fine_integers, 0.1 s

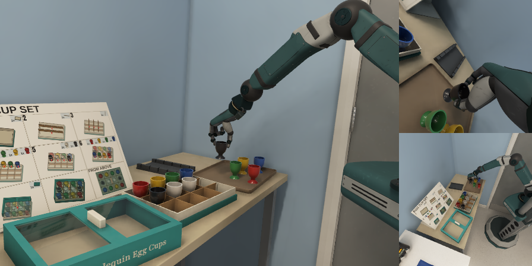R 607 387 131, 20 -14 -97, 60 80 1, 23, tips 15 20 124, 16 71 125, 6 45 63. Base. Camera -521 615 354, 98 -13 -16, -12 -99 6
60705,38715,13119,9162,27515,-1049,2293,1531,2016,12434,1583,7118,12542,630,4499,6287,0,0,0

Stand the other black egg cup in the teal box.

55439,41288,12833,8068,27925,-1049,789,1637,3326,12210,1738,5888,12316,629,4449,6349,28,1,2
